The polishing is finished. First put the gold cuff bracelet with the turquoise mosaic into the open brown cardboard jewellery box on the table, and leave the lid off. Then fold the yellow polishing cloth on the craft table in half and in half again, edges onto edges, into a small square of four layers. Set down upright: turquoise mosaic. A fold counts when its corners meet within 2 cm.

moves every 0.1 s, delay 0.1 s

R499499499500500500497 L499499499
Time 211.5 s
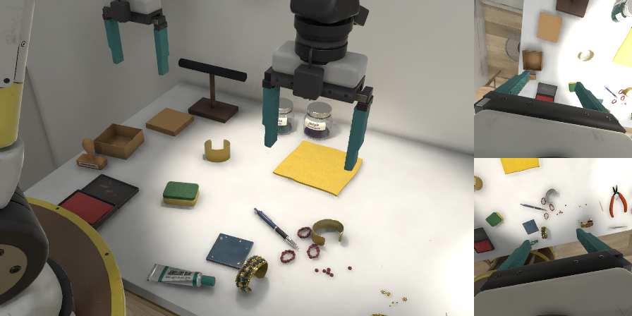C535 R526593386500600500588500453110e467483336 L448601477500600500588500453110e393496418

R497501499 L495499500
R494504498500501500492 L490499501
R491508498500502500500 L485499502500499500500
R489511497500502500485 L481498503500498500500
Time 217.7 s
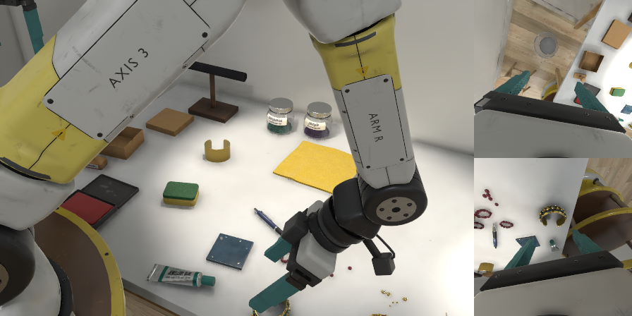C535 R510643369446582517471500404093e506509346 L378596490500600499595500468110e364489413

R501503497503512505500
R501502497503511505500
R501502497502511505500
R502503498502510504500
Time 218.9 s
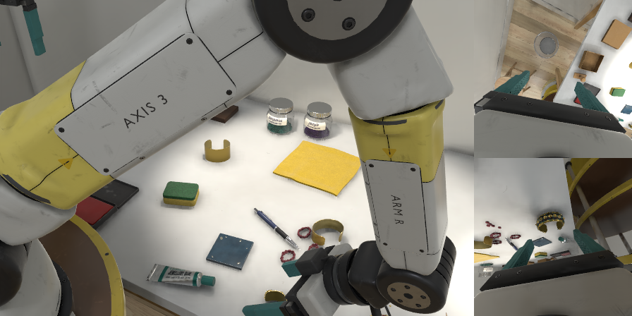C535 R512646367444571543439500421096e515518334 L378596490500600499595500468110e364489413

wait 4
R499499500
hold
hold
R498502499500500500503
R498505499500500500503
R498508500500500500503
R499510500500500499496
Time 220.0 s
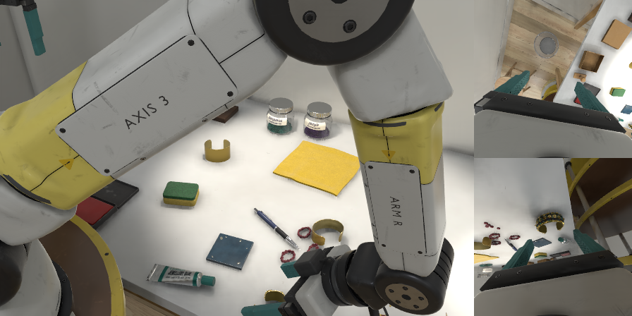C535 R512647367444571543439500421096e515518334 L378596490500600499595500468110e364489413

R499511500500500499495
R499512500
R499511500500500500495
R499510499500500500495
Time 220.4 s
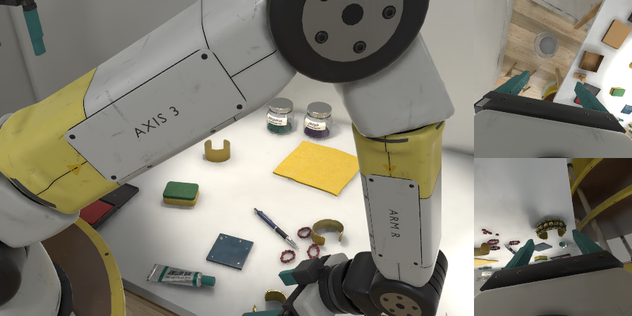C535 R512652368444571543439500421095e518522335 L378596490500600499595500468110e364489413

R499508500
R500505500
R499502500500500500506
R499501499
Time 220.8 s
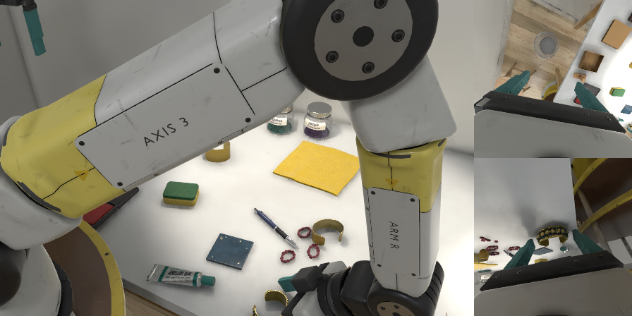C535 R512656368444571543439500421090e520525335 L378596490500600499595500468110e364489413

R499500499500500500495
hold
hold
hold
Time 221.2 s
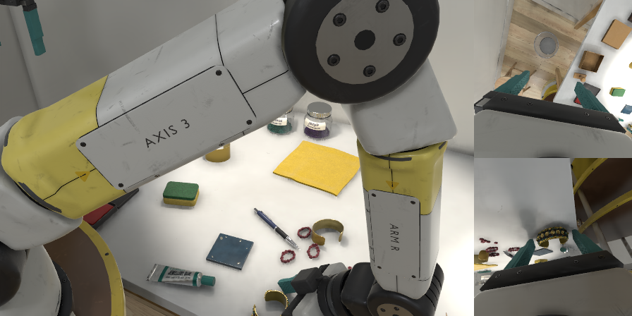C535 R512656368444571543439500421090e520526335 L378596490500600499595500468110e364489413

hold
R499499500500500500495
hold
R500499500501500500495
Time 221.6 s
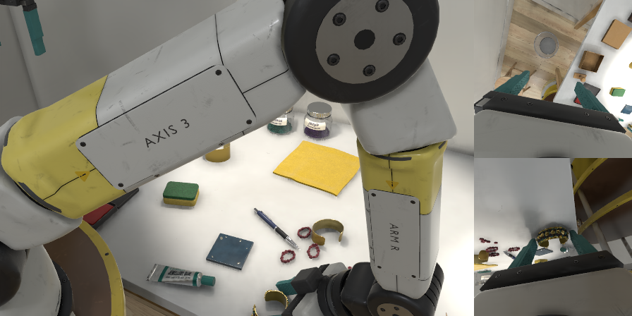C535 R512656368444571543439500421080e520526335 L378596490500600499595500468110e364489413

hold
R499499499500500500495
hold
R499500500500500499495
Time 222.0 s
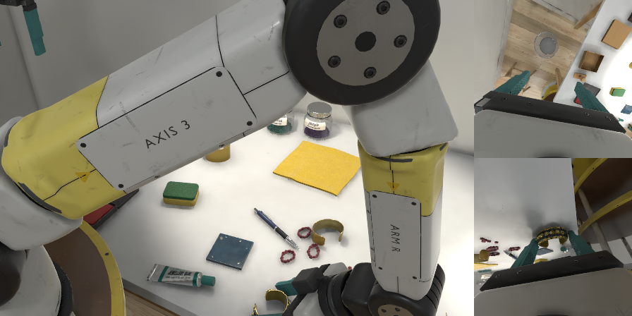C535 R512656368444570543439500421072e520526335 L378596490500600499595500468110e364489413

hold
hold
hold
hold
R499496499
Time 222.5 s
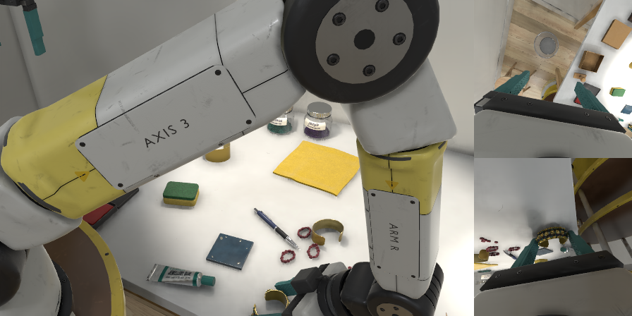C535 R512656368444571543439500421072e520525335 L378596490500600499595500468110e364489413

R499492499
R499490500
R499488501
R498487500499500499500
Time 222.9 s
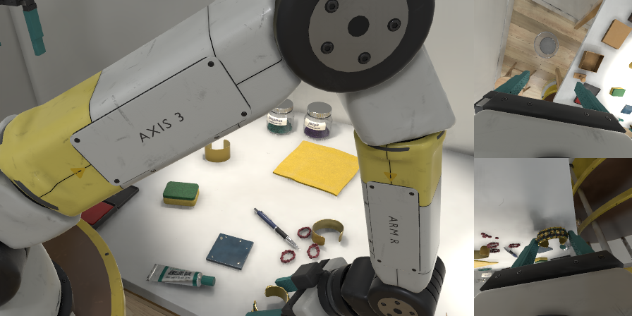C535 R512653368444571543439501421072e519523334 L378596490500600499595500468110e364489413

R498486500
R499485501499500499500
R499485503498500498500
R499485505498500497500
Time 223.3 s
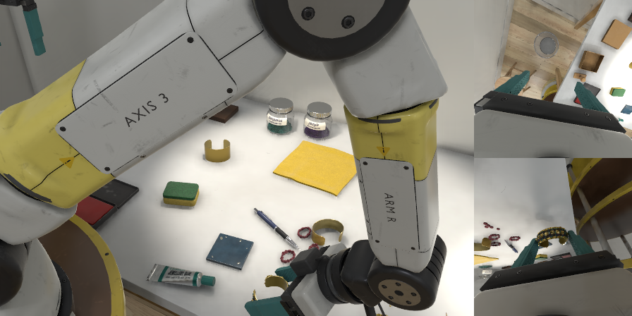C535 R512647368446573542439500421072e515518335 L378596490500600499595500468110e364489413

R498485507497500496500 L499500499
R497484510496499495500
R496483514494499493500
R496483518493499491500
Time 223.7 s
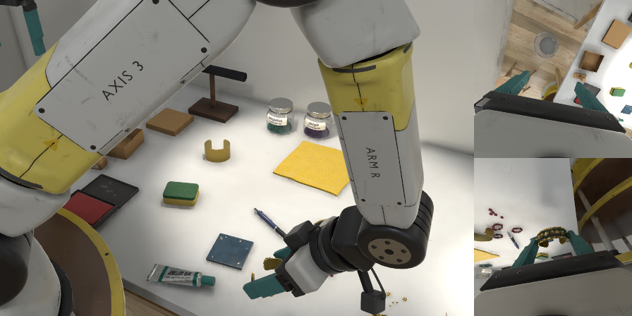C535 R511641372451579538439500420072e508509338 L378596490500600500595500468110e364489413

R496485520493499490500
R496489522493499490500
R497494523492499490500
R497497522492499489500
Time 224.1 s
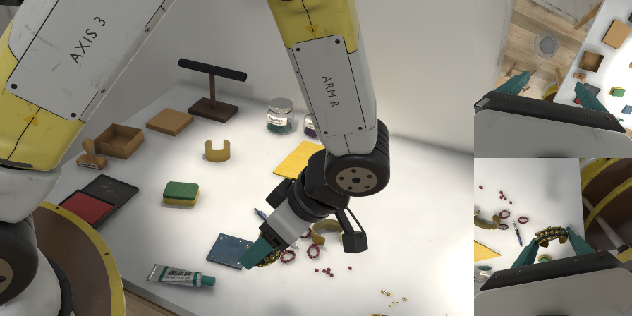C535 R509635382463589527441500420072e495499344 L378596490500600500595500468110e364489412

R497499520492499489500
R496501519493499490500
R496501520493498490500
R497500521492498489500
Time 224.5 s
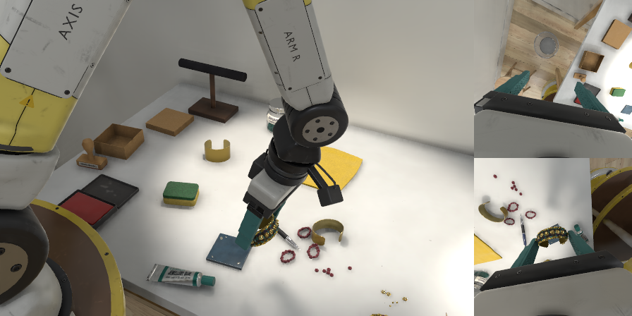C535 R508635392479597515443500418072e485494355 L378596490500600500595500468110e364489412

R497500522492499488500
R496500523492499488500
R495500523492499488500
R495500524492499488500
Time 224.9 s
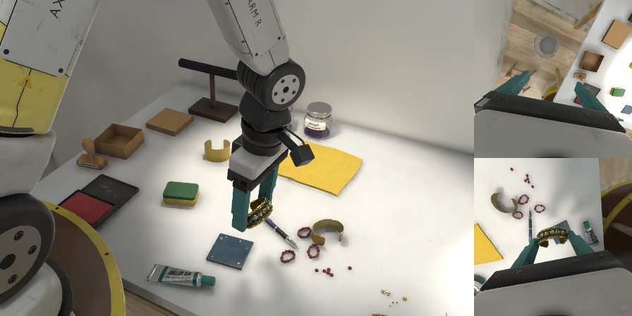C535 R506636402494600504444500417072e476493365 L378596490500600500595500468110e364489412

R496500524492498488500
R497499523492498488500
R497498522492498488500e464511535
R497498521493498488500e463514533
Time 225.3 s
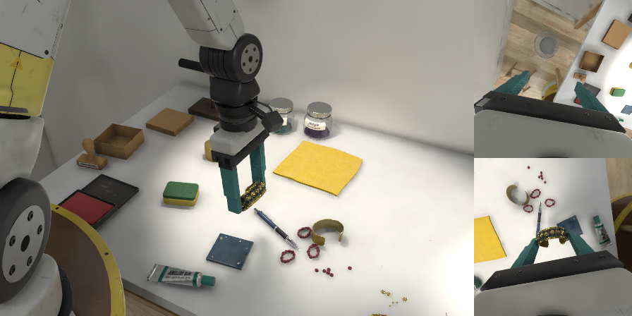C535 R504635414515598490446500416072e457497385 L378596490500600500595500468110e364489412

R498498521493499488500e461517533
R497499521493499489500
R497499521493498489500
R498501521493498488500
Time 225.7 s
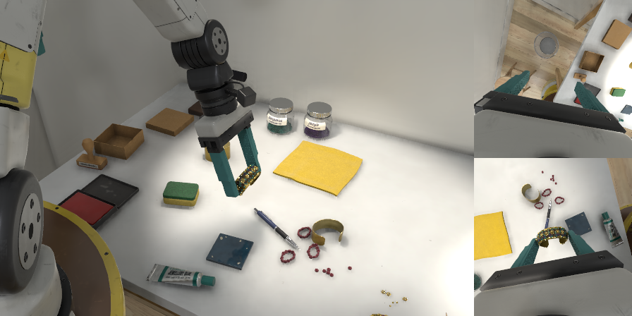C535 R503635424532593481448500414072e440505397 L378596490500600500595500468110e364489412

R497503522493498488500
R496506522494498488500
R496508522494498488500
R498510520494498489500
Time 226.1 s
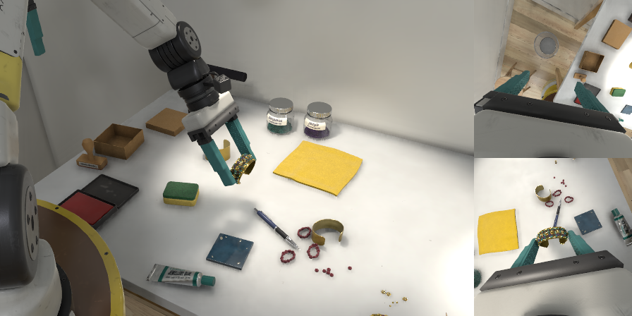C535 R502637433546585474450500413072e428514406 L378596490500600500595500468110e364489412

R498511518495498491500
R498511516496498493500
R499511513497499494500
R500510509498499495500
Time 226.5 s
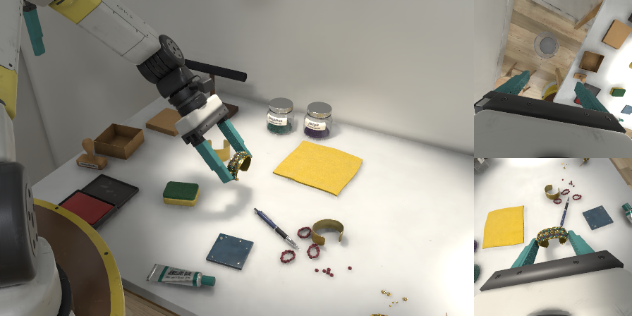C535 R501642441558575469452500412072e417529414 L378596490500600500595500468110e364489412

R500510507499499497500
R499510505499500498500
R500511503499500498500
R501511502
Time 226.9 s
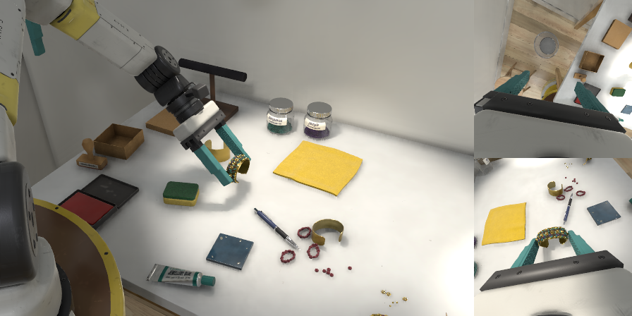C535 R500647444561572467453500412072e414538418 L378596490500600499595500468110e364489412

R501511501
R500509500500500500500
R500507500
R500504500
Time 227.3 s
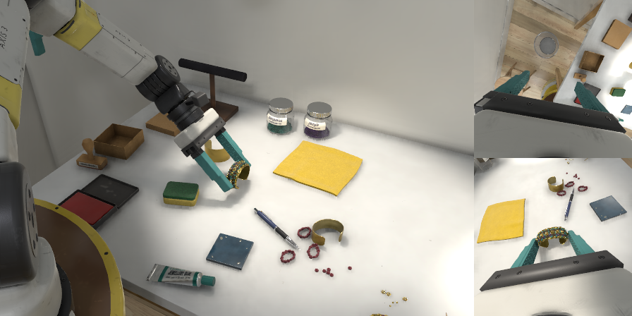C535 R500651445562571467453500412072e414543420 L378596490500600499595500468110e364489412

R500501499
hold
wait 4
R501499498
R501500498500500499500
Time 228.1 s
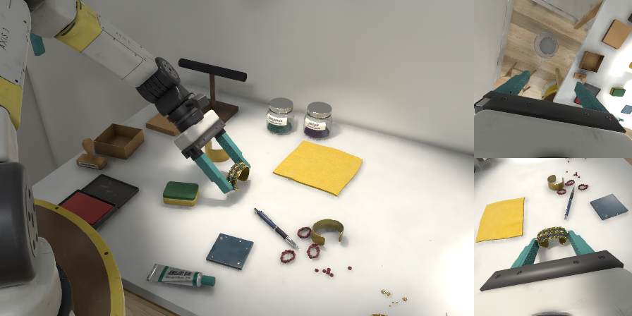C535 R500652445562571467453500412072e414544420 L378597490500600499595500468110e364489412

R501500499
hold
hold
hold
R500501499
